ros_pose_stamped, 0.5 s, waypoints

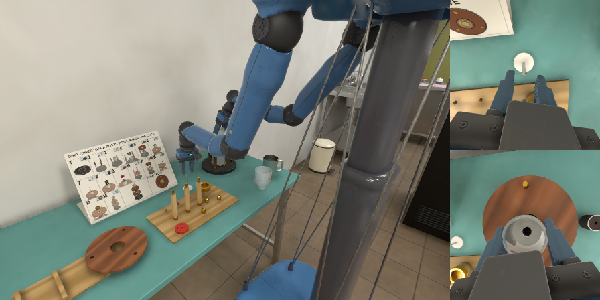R 666 -62 228, 41 10 -91, 22 -98 0, 57. L 572 207 110, 17 -3 -98, -14 -99 0, 32. Base. Camera -312 683 662, 71 -57 -41, -62 -78 1
right_pose: {position: {x: 0.6664, y: -0.0619, z: 0.2280}, orientation: {x: -0.970, y: -0.107, z: -0.216, w: 0.026}}
right_gripper: {position: 0.0573}
left_pose: {position: {x: 0.5721, y: 0.2073, z: 0.1101}, orientation: {x: 0.994, y: -0.071, z: 0.087, w: 0.007}}
left_gripper: {position: 0.0320}
base: {forward: 0.0000, left: 0.0000, turn_left: 0.000}

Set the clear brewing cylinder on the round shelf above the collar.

right_pose: {position: {x: 0.6730, y: -0.0629, z: 0.2223}, orientation: {x: -0.970, y: -0.110, z: -0.217, w: 0.026}}
right_gripper: {position: 0.0476}
left_pose: {position: {x: 0.5711, y: 0.2076, z: 0.1108}, orientation: {x: 0.994, y: -0.071, z: 0.087, w: 0.007}}
